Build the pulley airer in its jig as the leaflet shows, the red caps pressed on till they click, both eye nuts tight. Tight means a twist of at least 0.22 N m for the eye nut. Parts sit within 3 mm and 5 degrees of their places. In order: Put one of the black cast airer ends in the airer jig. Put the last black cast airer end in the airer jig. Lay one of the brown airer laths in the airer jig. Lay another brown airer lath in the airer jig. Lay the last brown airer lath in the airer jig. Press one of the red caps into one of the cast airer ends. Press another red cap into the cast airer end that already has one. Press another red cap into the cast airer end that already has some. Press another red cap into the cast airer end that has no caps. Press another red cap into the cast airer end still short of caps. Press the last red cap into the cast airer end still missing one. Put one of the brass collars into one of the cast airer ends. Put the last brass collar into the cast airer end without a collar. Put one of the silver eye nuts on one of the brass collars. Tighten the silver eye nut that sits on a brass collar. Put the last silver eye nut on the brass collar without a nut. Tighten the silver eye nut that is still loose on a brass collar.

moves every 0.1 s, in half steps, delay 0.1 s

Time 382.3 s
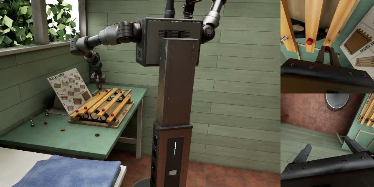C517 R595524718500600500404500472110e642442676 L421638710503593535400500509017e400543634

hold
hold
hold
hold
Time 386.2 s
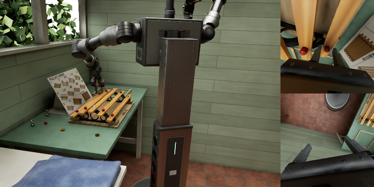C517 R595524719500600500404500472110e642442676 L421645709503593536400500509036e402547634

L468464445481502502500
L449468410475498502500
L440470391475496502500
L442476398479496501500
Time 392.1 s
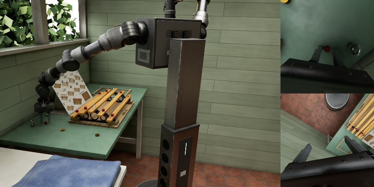C517 R557524720500600500417500444110e615442694 L352664592500600500401500484036e404558581

hold
L500500500500500500464
hold
hold
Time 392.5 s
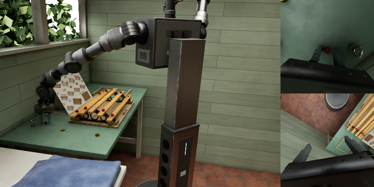C517 R557524720500600500417500444110e615442694 L352665592500600500401500484036e406560582

hold
hold
hold
hold
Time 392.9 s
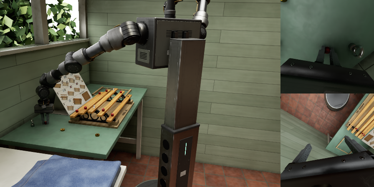C517 R557524720500600500417500444110e615442694 L352665592500600500401500484017e406561583

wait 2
L506484501
L515468508500502500500
L537450525500508500500
L561444545500516500500
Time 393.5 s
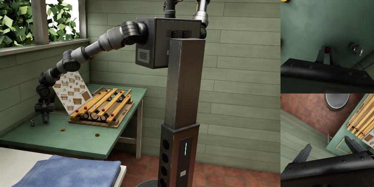C517 R557525720500600500417500444110e615442694 L353663593500600499401500484017e403556578

L584434563500522500500
L597430575500524498500
L608428583500522498500
L609430587500520498500
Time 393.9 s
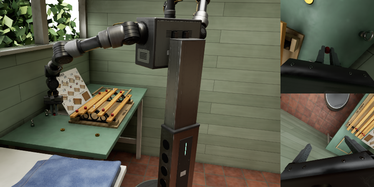C517 R557524720500600500417500444110e615442694 L367651603499600500400499496017e397544565

L608436589500518498500
L606444591500516498500
L612452592499514498500e501490566
L615456597499512498500e505492583
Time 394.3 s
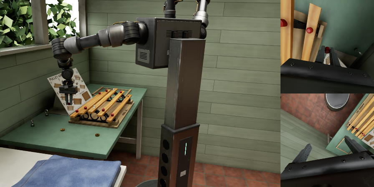C517 R557524720500600500417500444110e615442694 L387639620499600500400499508017e396539567

L615462597499510498500e511496593
L615466597500510500500e516492605
L615472597500510500500e522480614
L614476599500510500500e532474627
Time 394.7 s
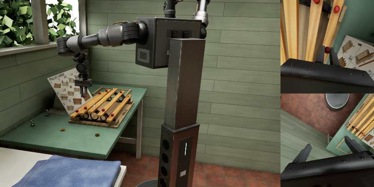C517 R557524720500600500417500444110e615442694 L409631638500600500401500516017e397538584

L616480600500508498500e544472634
L620482600500508498500e556486628
L621486598500508500500e568486627
L621490597500510500500e579486626
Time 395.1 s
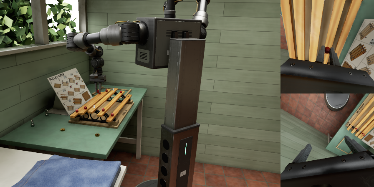C517 R557524720500600500417500444110e615442694 L431627657500600500402500521017e405533608

L619494598500510500500e589488620
L617498598500510500500e598504607
L619504596500508500500e608510600
L621512595500508500500e619514594
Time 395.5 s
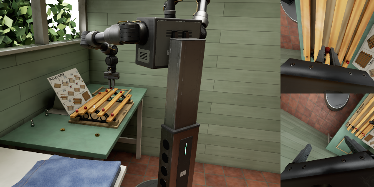C517 R557524720500600500417500444110e615442694 L453626676500600500404500528017e421532631

L613524588502508500500e622518582
L602536582502508500500
L575546563502506500500
L548554540
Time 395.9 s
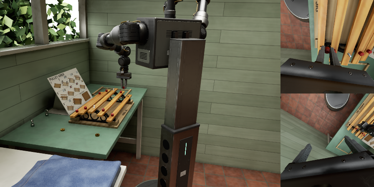C517 R557524720500600500417500444110e615442694 L475630693500600499405500533017e445535647

L520544519502502500500
L505528503
L496512499
L497508497
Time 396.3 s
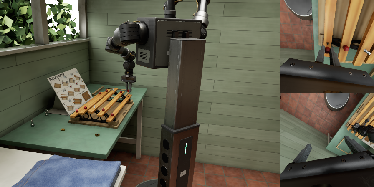C517 R557524720500600500417500444110e615442694 L482638698499600500406500534017e456541651

hold
L500504498
L500502500
hold
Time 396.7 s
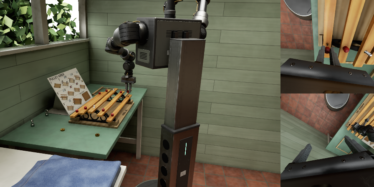C517 R557524720500600500417500444110e615442694 L482639698499600500406499534017e456541651

L498500500
hold
hold
hold
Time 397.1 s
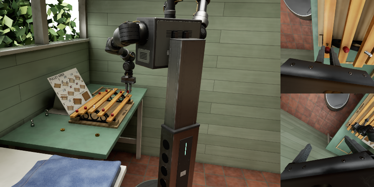C517 R557524720500600500417500444110e615442694 L481639698499600500406499534017e456542650

L499510498
L497520495
L497528495
L499526498
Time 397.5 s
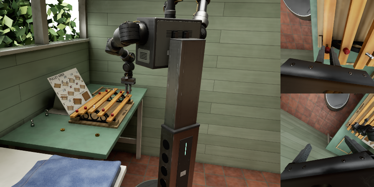C517 R557524720500600500417500444110e615442694 L481641697499600500406499534017e456543650

L501524496
L499520496
L500512498
hold
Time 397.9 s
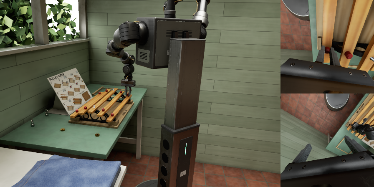C517 R557524720500600500417500444110e615442694 L481646697499600500406499534017e458546650

hold
L499502498
hold
L499504498
L499510498
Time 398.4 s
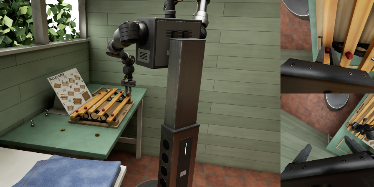C517 R557524720500600500417500444110e615442694 L481646697500600500406499534017e458546650

L499516498
L499516498
L499512498
L497512497
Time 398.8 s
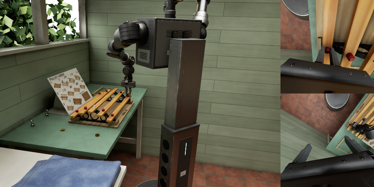C517 R557524720500600500417500444110e615442694 L481648697500600500406500534017e459548649

L497510497
L497504497
L497500497
hold
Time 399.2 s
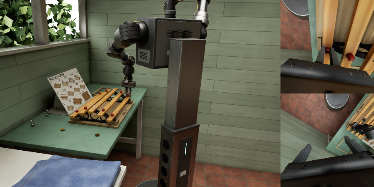C517 R557524720500600500417500444110e615442694 L481648697500600501406499534017e459548649

hold
hold
L500500498500500500500
hold
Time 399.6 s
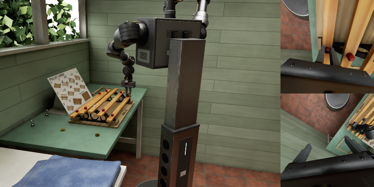C517 R557524720500600500417500444110e615442694 L481648697500600500406500534017e459548649

hold
hold
L499500498500500500519
hold
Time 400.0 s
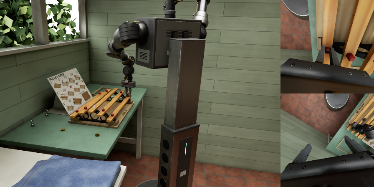C517 R557524720500600500417500444110e615442694 L481648697500600500406500534017e459548649

hold
L500498500
hold
hold
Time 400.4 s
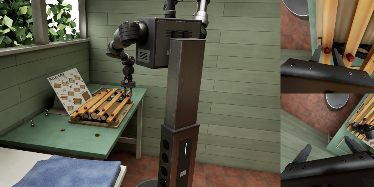C517 R557524720500600500417500444110e615442694 L481648697500600500406500534036e459548649

hold
L498480500
L496458493
L484446472500502500500
L475448441
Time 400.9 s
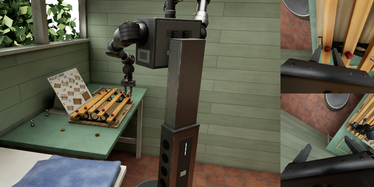C517 R557524720500600500417500444110e615442694 L481644697500600500406500534036e456545649

L457450405498504500500
L446452380498504500508e374470433
L440460364e378466426
L442466357e389460422
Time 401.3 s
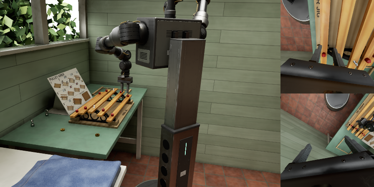C517 R557525720500600500417500444110e615442694 L474634682499600500407499537036e437540641

L444474353e399464416
L444478353e407476408
L448484354e414486402
L448488356e422492395
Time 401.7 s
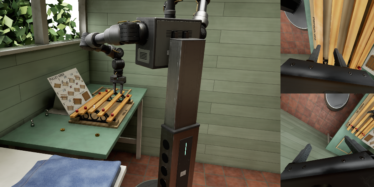C517 R557524720500600500417500444110e615442694 L463629654499600501407499537044e417534625

L448490354e430494389
L450492357e436498380
L452496355498498500500e441500367
L455502354e449504352
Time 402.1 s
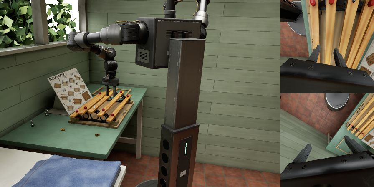C517 R557524720500600500417500444110e615442694 L453626627500600500407500537044e403532605

L459508353e458506338
L463512353e473512321
L467518354500498500500e489508304
L471526355
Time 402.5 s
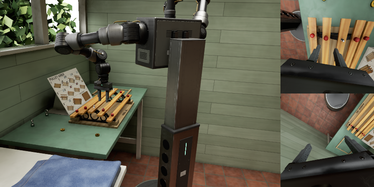C517 R557524720500600500417500444110e615442694 L445627600500600500407500536044e395534574

L480542360
L490560362
L502584377500500500500
L511602400
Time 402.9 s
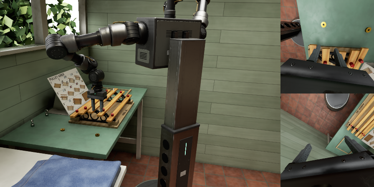C517 R557524720500600500417500444110e615442694 L441635573500600500406500535044e398534537

L511604435
L508592465e507548514
L506562491
L504534501
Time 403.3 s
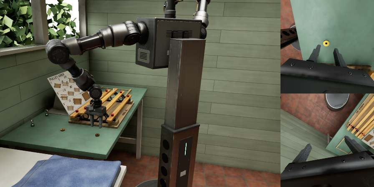C517 R557524720500600500417500444110e616442694 L442654558500600499406500535044e403539529

L504514501
L502506500
hold
L500502500
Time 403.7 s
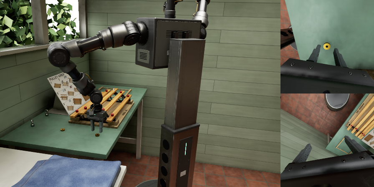C517 R557524720500600500417500444110e615442694 L443658558500600500406500535044e403543532

hold
hold
L502500500
hold
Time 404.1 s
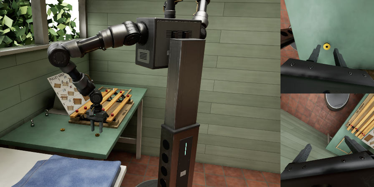C517 R557524720500600500417500444110e615442694 L443659558500600500406500535044e403543532

hold
hold
hold
L502512500
L504526501
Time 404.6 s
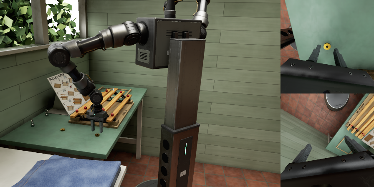C517 R557524720500600500417500444110e615442694 L443659558500600500406500535044e403543532

L503534503
L501532502
hold
L502508500
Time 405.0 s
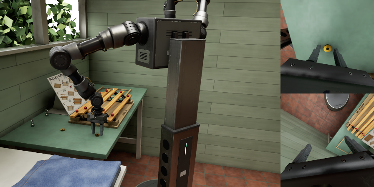C517 R557524720500600500417500444110e615442694 L443664558500600500406500535044e403547534

hold
L500500500500500500460
L500500500500500500460
L500500500500500500460
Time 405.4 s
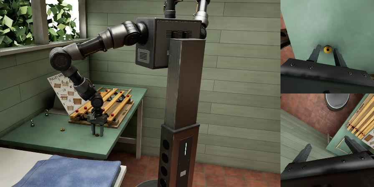C517 R557524720500600500417500444110e615442694 L444665558500600500406500535044e403548535

L500500500500500500463
hold
hold
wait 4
L499474504
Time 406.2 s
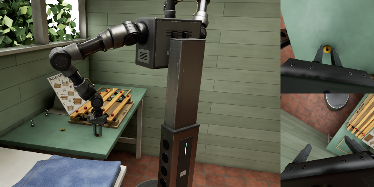C517 R557524720500600500417500444110e615442694 L444665558500600500406500535025e403548535

L500446510
L498412526
L496394542500502500500
L491384566500504500500
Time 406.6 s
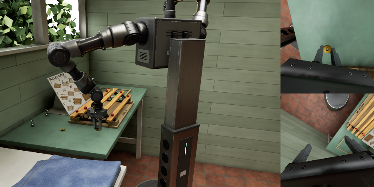C517 R557524720500600500417500444110e615442694 L443654561500600500406500535025e402542532

L483386582e472456549
L471396596498502501500
L463410602
L461430614
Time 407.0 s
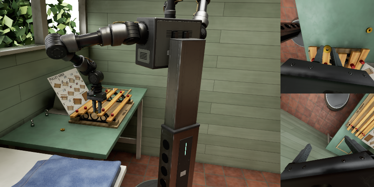C517 R557524720500600500417500444110e615442694 L440633577500600501407500537025e398533538

L463448621498496501500
L468472610
L474492591500496500500
L485504554
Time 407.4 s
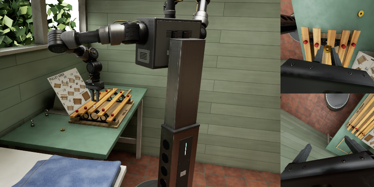C517 R557524720500600500417500444110e615442694 L433624598500600499406500535025e394529558

L493510523502498500500
L498508501
L501508496
hold
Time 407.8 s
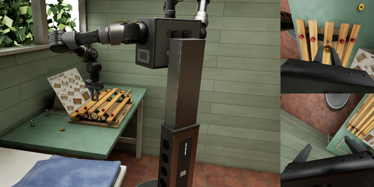C517 R557524720500600500417500444110e615442694 L432626603500600500406500534025e394530563

L500504500
L500502502
hold
hold
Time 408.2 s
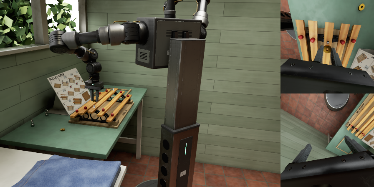C517 R557524720500600500417500444110e615442694 L432626603500600500406500534025e394530563

hold
hold
hold
hold
L497508493e502500499
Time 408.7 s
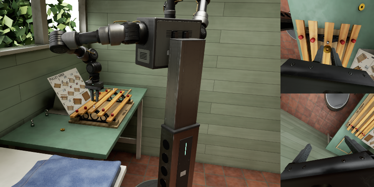C517 R557524720500600500417500444110e615442694 L432626602500600500406500534025e394530563

L495518486e500500490
L495524486e502506490
L496526491e504514493
L499524496
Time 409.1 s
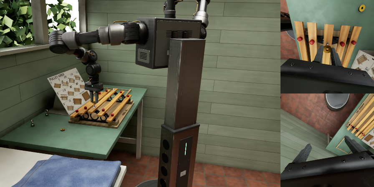C517 R557524720500600500417500444110e615442694 L431629601500600500406500534025e394530562

L500520500
hold
hold
L500500500
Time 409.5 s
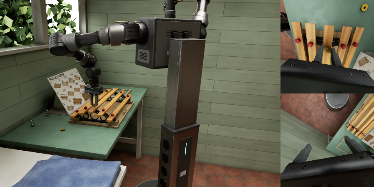C517 R557524720500600500417500444110e615442694 L431633601500600500406500534025e394533562

hold
hold
L500510500
L500518500
L500522498
